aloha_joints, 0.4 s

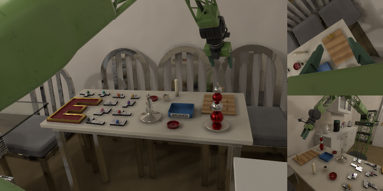R joints 3 66 67 -6 14 7, 1209 -58 219, 55 -5 -84, -7 -100 2, 77. Torso joints 859. Base. Camera 58 -339 601, 76 50 -41, 51 -86 -10
[0.045, 1.149, 1.166, -0.110, 0.247, 0.116, 0.74, 0.859, 0.000, 0.000, 0.000]

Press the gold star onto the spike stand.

[0.062, 1.257, 1.004, 0.293, 0.355, -0.451, 0.74, 0.859, 0.000, 0.000, 0.000]
